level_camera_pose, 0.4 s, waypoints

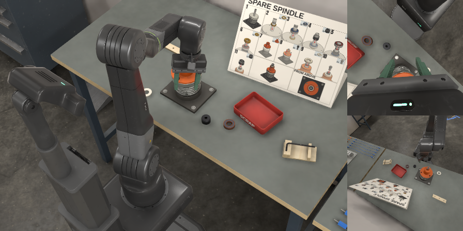R -59 1190 1071, -16 97 -17, -98 -18 -8, 58. Base. Camera 1349, -7 78 62, 100 9 0
R485797518484597483402482492058 B500500500

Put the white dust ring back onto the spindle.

R456800538491600497408493539058
